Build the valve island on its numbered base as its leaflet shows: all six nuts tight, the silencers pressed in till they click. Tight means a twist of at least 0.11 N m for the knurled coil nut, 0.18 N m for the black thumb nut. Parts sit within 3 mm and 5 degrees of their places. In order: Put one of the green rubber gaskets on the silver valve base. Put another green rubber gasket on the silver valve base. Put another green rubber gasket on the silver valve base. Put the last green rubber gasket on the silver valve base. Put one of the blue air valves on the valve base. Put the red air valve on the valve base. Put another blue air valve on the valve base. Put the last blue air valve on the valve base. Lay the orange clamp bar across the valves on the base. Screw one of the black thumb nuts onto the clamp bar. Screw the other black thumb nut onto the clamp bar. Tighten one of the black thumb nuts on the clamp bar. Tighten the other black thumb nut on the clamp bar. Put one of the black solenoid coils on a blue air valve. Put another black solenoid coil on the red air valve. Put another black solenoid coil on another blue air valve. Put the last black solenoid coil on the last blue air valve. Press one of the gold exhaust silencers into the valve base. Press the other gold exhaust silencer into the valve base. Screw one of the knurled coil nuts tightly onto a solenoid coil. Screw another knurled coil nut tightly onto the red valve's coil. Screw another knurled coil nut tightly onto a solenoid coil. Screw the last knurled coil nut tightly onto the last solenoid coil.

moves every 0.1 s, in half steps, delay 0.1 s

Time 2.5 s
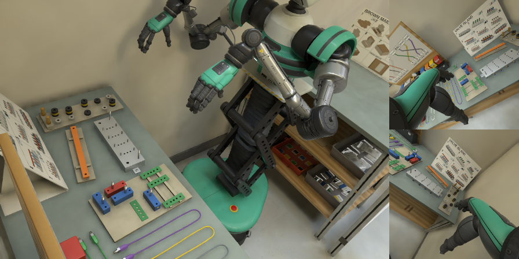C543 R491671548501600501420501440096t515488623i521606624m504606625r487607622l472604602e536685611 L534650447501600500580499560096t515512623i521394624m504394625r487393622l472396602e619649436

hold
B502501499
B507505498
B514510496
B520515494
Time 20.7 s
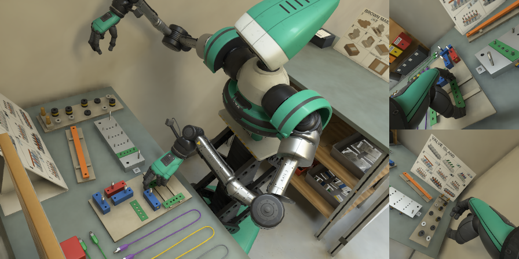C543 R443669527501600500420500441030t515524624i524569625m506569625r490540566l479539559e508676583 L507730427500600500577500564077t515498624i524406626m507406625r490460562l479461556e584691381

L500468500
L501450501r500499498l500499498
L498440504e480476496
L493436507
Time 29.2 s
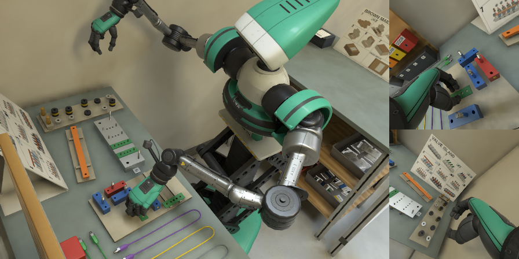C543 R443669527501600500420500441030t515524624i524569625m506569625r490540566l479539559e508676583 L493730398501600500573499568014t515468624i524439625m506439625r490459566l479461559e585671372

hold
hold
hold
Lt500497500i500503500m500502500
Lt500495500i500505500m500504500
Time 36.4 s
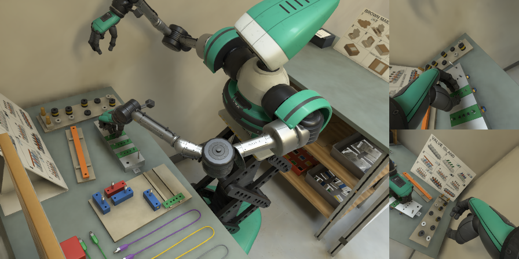C543 R443669527501600500420500441030t515524624i524569625m506569625r490540566l479539559e508676583 L462724475500600500566500425014t515468624i524439625m506439625r490460566l478460559e547673410

L500452500
L501438499l501500500
L506436495e501466486
L523448477
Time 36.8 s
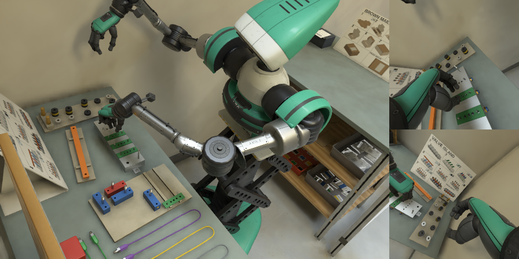C543 R443669527501600500420500441030t515524624i524569625m506569625r490540566l479539559e508676583 L462713474500600500566500425014t515468624i524439625m506439625r490460566l479461560e546668409

L544468453
L566490430501498499500
L581502414
L590510406501498499500e585510403
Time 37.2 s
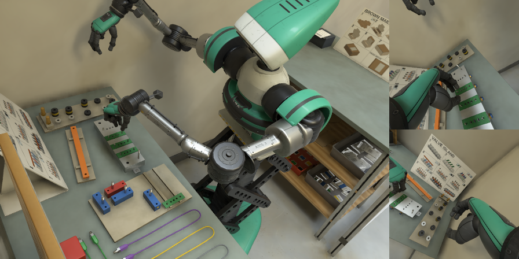C543 R443669527501600499420500441030t515524624i524569625m506569625r490540566l479539559e508676583 L471709464500600500567500426014t515468624i524439625m506439625r490460566l479461560e556668393

L592514404e594506410
L592514404499498499500e601506421
L592514404e607504431
L593516403500498497500
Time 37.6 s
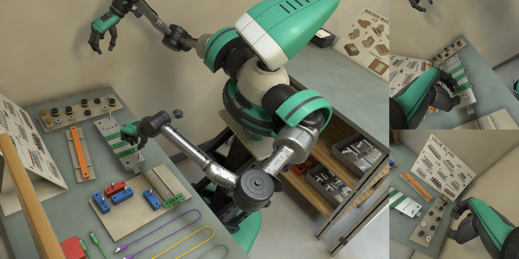C543 R443669527501600499420500441030t515524624i524569625m506569625r490540566l479539559e508676583 L491711442499600500568500427014t515468624i524439625m506439625r490460566l479461560e576669376

L593514403
L593514403500498497500
L593514403
L584516411
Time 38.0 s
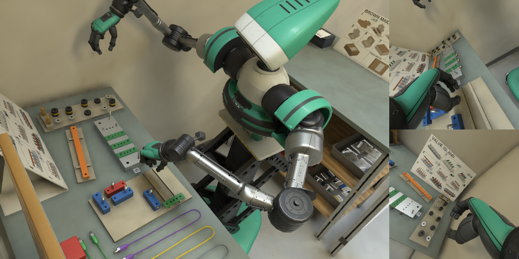C543 R443669527501600499420500441030t515524624i524569625m506569625r490540566l479539559e508676583 L510714422499600500569500428014t515468624i524439625m506439625r490460566l479461560e600669367

L572522425
L551526446500498497500e567486497
L527526470
L509518489
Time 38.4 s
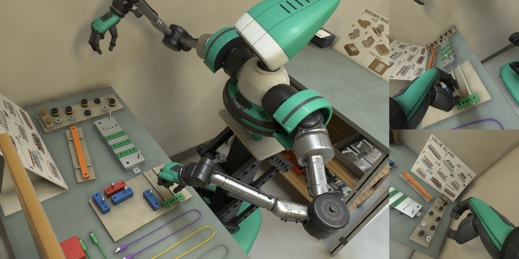C543 R443669527501600499420500441030t515524624i524569625m506569625r490540566l479539559e508676583 L520718411500600500570500429014t515468624i524439625m506439625r490460566l479461560e615666365

hold
hold
hold
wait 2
L500508500
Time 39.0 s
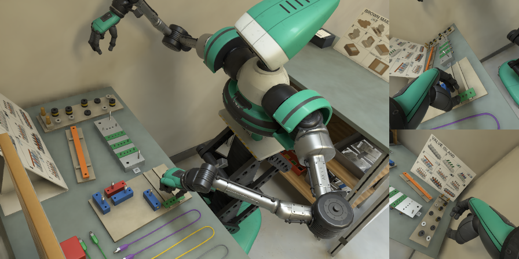C543 R443669527501600500420500441030t515524624i524569625m506569625r490540566l479539559e508676583 L521720410501600500570500429014t515468624i524439625m506439625r490460566l479461560e615667365

L500518500
L501530499
L501534499
L500530500
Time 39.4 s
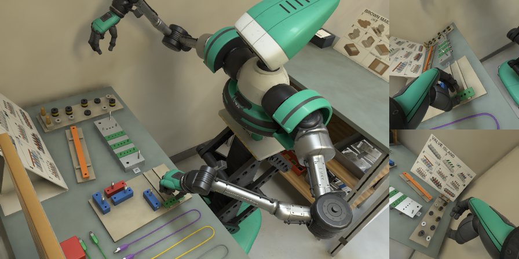C543 R443669527501600500420500441030t515524624i524569625m506569625r490540566l479539559e508676583 L521724410501600500570500428014t515468624i524439625m506439625r490460566l479461560e615668366

L500520500
L500510500
hold
L500500500500502500500t500500501
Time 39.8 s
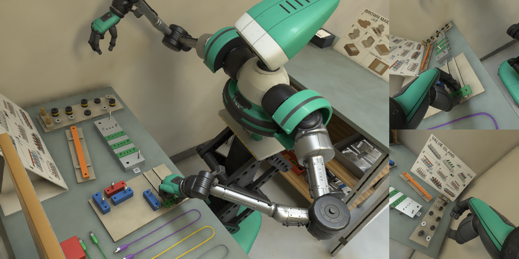C543 R443669527501600500420500441030t515524624i524569625m506569625r490540566l479539559e508676583 L521728410501600500570500429014t515468624i524439625m506439625r490460566l479461560e615669366

hold
hold
Lt500498500i500503500m500503500
Lt500494500i500505500m500505500
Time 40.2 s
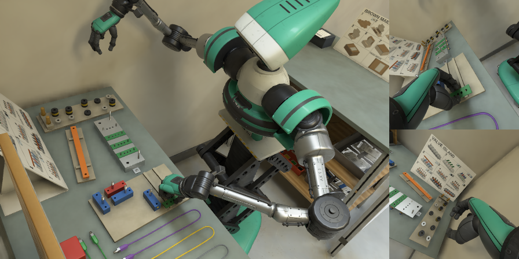C543 R443669527501600500420500441030t515524624i524569625m506569625r490540566l479539559e508676583 L521727410501600500569500428013t515467625i524439625m506439625r490460566l479461560e615669366

Li500505500m500505500
Lt500494499i500505500m500506499
Lt500498499i500505500m500507499
Li500505500m500508499
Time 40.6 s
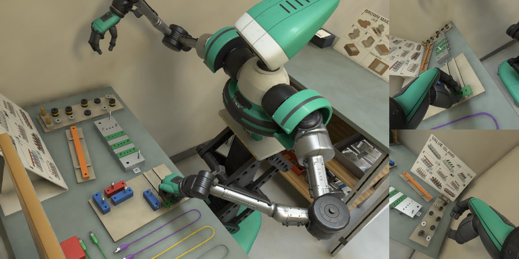C543 R443669527501600500420500441030t515524624i524569625m506569625r490540566l479539559e508676583 L521727410500600500569500428008t515466625i524446626m507442627r490460566l479461560e614669366

Li500504500
Lt500494498i500502499m499504498
Lt501490498i499502499m499505497r500500498l500500498
Li499501499r500500497
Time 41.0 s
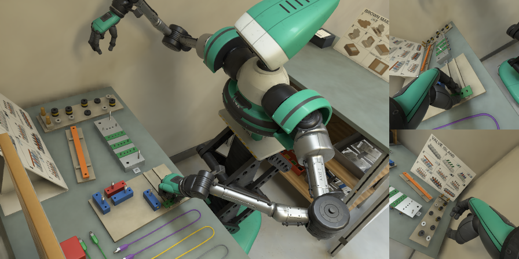C543 R443669527501600500420500441030t515524624i524569625m506569625r490540566l479539559e508676583 L521727410500600500569500428006t515466625i524449625m506442627r490460565l479461558e614669366

Ll500500497
L501502499t501491497r500500497
L501500499r500500497l500500498
L501494499r500500497l500499498
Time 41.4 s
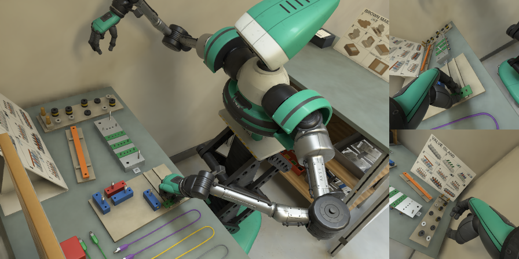C543 R443669527501600500420500441030t515524624i524569625m506569625r490540566l479539559e508676583 L521727410500600500569500428005t515465625i523450625m507441627r490460561l479461556e615669366

L500478500
L499458501
L497444505r500499499l500500499
L491440511
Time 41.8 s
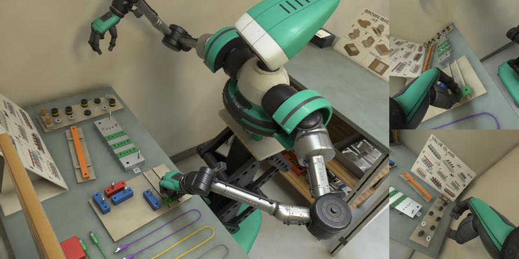C543 R443669527501600500420500441030t515524624i524569625m506569625r490540566l479539559e508676583 L521719411500600500569500428005t515465625i523450625m507441627r490459560l478460554e615667365

L471448531
L449464554e431500500
L428480578500502500500e400506509
L413488592e383510519
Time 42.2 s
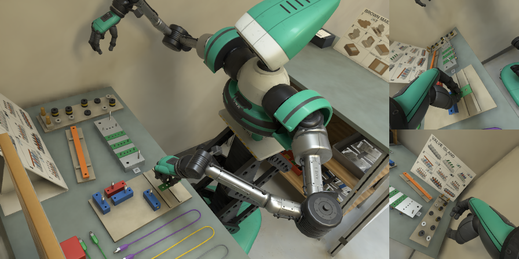C543 R443669526501600500420500441030t515524624i524569625m506569625r490540566l479539559e508676583 L509712423501600500569500427005t515465625i523450625m507441627r490459559l478460554e602667366

L408490598e378512532
L408492598501502501500e379508541
L408492598e384502553
L408494598500502503500e387500563
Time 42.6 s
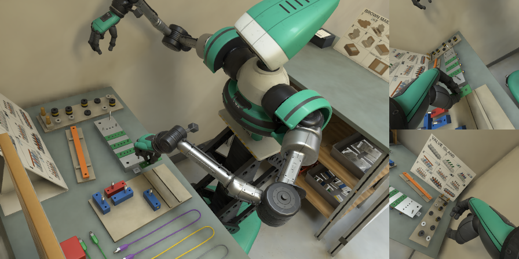C543 R443669527501600500420500441030t515524624i524569625m506569625r490540566l479539559e508676583 L493711440501600500568499426005t515465625i523450625m507441627r490459559l478460554e577669375

L407492600e394498573
L408494598500502503500e399496582
L408492598e406492593
L408492598500502503500e412490603
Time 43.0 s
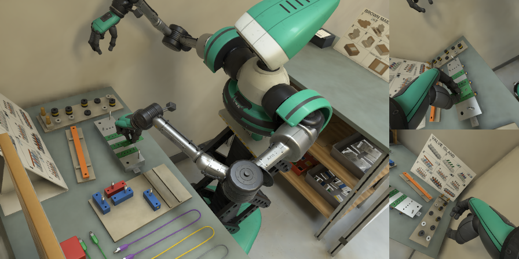C543 R443669527501600500420500441030t515524624i524569625m506569625r490540566l479539559e508676583 L475709461501600500567499425005t515465625i523450625m507441627r490459559l478460554e556667392

L408492598e420486615
L413498597500502503500e430470619
L426508580e447464609
L443522559e467480592
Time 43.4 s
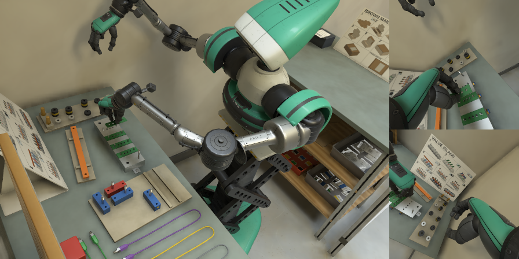C543 R443669527501600500420500441030t515524624i524569625m506569625r490540566l479539559e508676583 L458709480502600500565499424005t515465625i523450625m507441627r490459559l478460554e543662416

L466540531e484504557
L485554511
L496550498
L499532499
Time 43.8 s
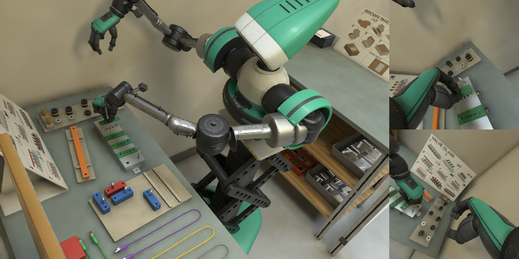C543 R443669526501600500420500441030t515524624i524569625m506569625r490540566l479539559e508676583 L454719484500600500566500425005t515465625i523450625m507441627r490459559l478460554e541665424

L500514500
hold
hold
hold
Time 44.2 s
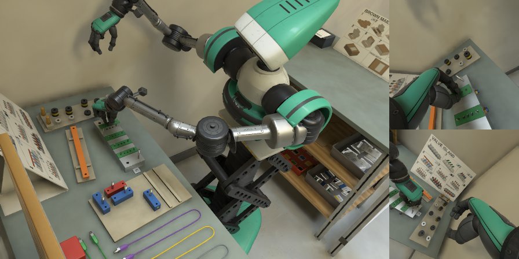C543 R443669527501600500420500441030t515524624i524569625m506569625r490540566l479539559e508676583 L454720484500600500566500425005t515465625i523450625m507441627r490459559l478460554e541666424

L500500497
hold
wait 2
L501500499500504500500
L501502499501506499500
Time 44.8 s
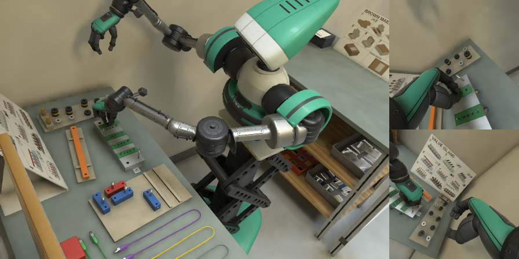C543 R443669527501600500420500441030t515524624i524569625m506569625r490540566l479539559e508676583 L454720484500600500565500424005t515465625i523450625m507441627r490459559l478460554e541666424

L501502499
L501502499500504500500
L501504499
L501510499
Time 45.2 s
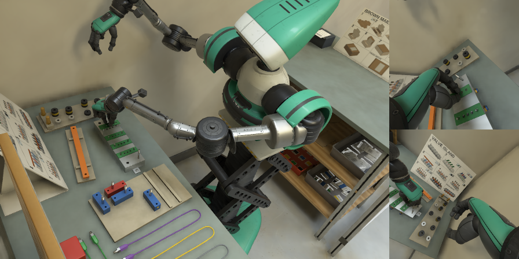C543 R443669527501600500420500441030t515524624i524569625m506569625r490540566l479539559e508676583 L454721484500600500563500422005t515465625i523450625m507441627r490459559l478460554e541666425

L500516500
L500518500
L500516500
L500512500
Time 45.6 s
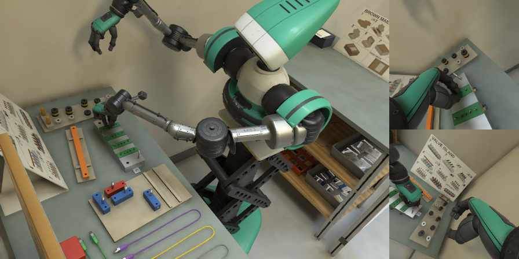C543 R443669527501600500420500441030t515524624i524569625m506569625r490540566l479539559e508676583 L454724484500600500563500422005t515465625i523450625m507441627r490459559l478460554e541668425

hold
hold
hold
L501504499
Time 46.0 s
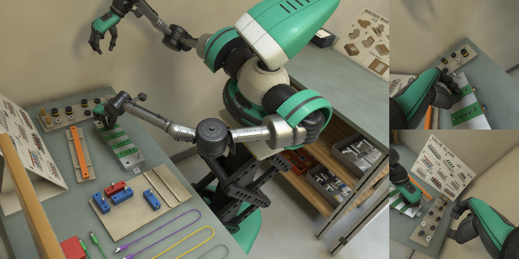C543 R443669527501600500420500441030t515524624i524569625m506569625r490540566l479539559e508676583 L454724484500600500563500422005t515465625i523450625m507441627r490459559l478460554e541668425

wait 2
Lt500492498
L500502500t500494498i500497500m500504497r500500501l501500501
Lt500499499i501492501m500500498r499500503l500500502
Lt500502500i501490501m500498499r500500504l501502503
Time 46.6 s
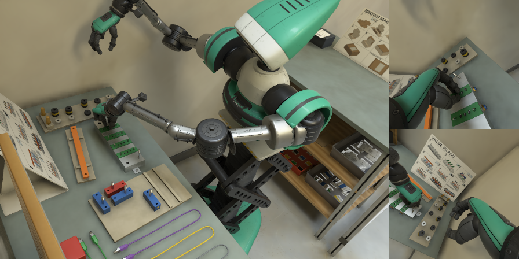C543 R443669527501600500420500441030t515524624i524569625m506569625r490540566l479539559e508676583 L454725484500600500563500422006t515465624i523448624m507441626r490459560l479460555e541669425

Lt499503500i501490501l501502503
Li501491501m500498499r500500502l501501503
L500498500t500502500i501492501m500498500r500500502
L501490499t500507500i500493500m500493500
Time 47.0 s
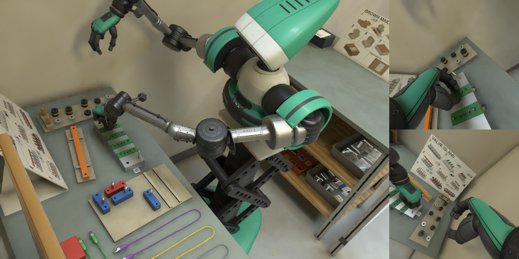C543 R443669527501600500420500441030t515524624i524569625m506569625r490540566l479539559e508676583 L454725484500600500563500422015t515468624i524437625m507438625r490459564l479461558e541669426

L502480493500496500500t500510500i500493500m500492500r500500502l500500501
L504472475500486500500t500508500r500501501
L507470454500474500500t500504500r500501501
L510476427500460500500e520470420
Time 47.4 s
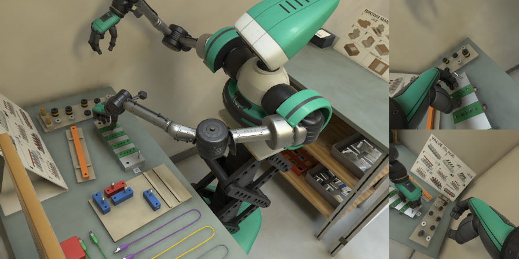C543 R443669527501600499420500441030t515524624i524569625m506569625r490540566l479539559e508676583 L455720479500600500570500428031t515477624i524430625m507431625r490460566l479461559e542666419

L512482411501450499500
L514486402501446499500
L515486400501446499500
L515488400500444500500
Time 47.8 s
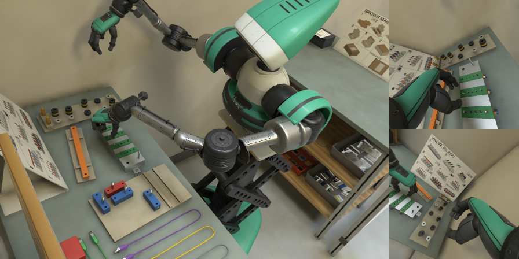C543 R443669527501600499420500441030t515524624i524569625m506569625r490540566l479539559e508676583 L457717463500600501589500454032t515477624i524430625m507430625r490460566l479461559e548660402

L514488402500444500500e530470449
L514488402500444500500
L513486400500444497500
L513488400500444497500
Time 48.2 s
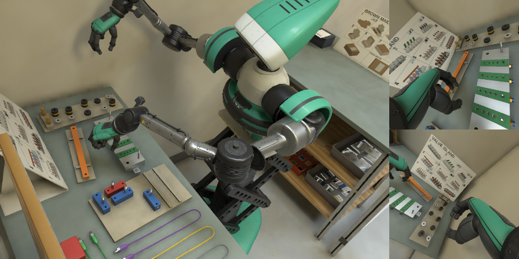C543 R443669527501600499420500441030t515524624i524569625m506569625r490540566l479539559e508676583 L459715440500600501600500496032t515477624i524430625m507430625r490460566l479461559e555655392

L513488400499444499500e524484473
L515488400500444500500e520482477
L514486402500444500500
L514488402500444500500
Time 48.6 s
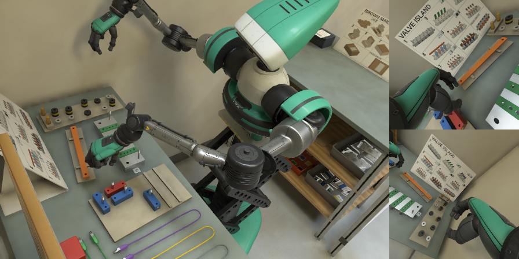C543 R443669527501600500420500441030t515524624i524569625m506569625r490540566l479539559e508676583 L461712422500600501595500531032t515477624i524430625m507430625r490460566l479461559e560652386

L512490403499444499500
L512498414499452499500
L508506431499462499500e501500499
L506514459500476500500
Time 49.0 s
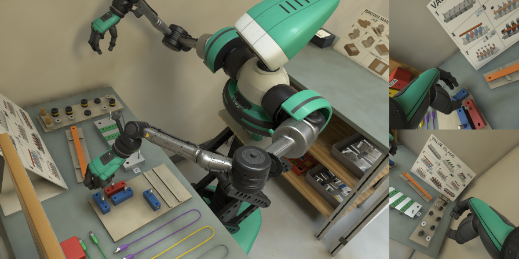C543 R443669527501600500420500441030t515524624i524569625m506569625r490540566l479539559e508676583 L464711403500600501578500562032t515477624i524430625m507430625r490460566l479461559e562652384

L502514482500488500500
L502512496
hold
hold
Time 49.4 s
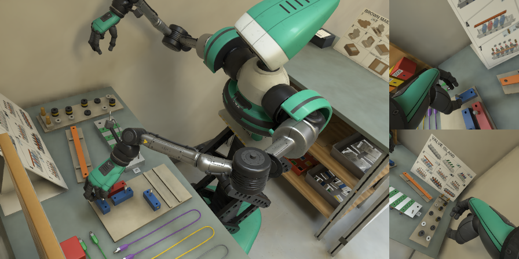C543 R443669527501600500420500441030t515524624i524569625m506569625r490540566l479539559e508676583 L464714399500600501573499569032t515477624i524430625m507430625r490460566l479461559e562653384

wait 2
L500508500
L499518501499500499500
L500534503
L500544503
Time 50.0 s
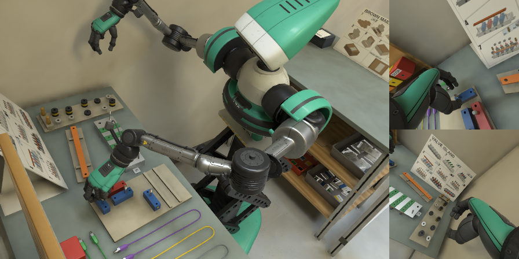C543 R443669527501600500420500441030t515524624i524569625m506569625r490540566l479539559e508676583 L464717399501600500573499569032t515477624i524430625m507430625r490460566l479461559e561655385

L501548499e496516504
L501542499
L500530500
L500520500
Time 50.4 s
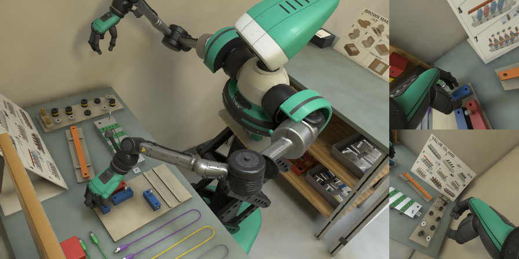C543 R443669527501600500420500441030t515524624i524569625m506569625r490540566l479539559e508676583 L464726399501600500573499569032t515477624i524430625m507430625r490460566l479461559e560658386

L500510500
hold
hold
hold
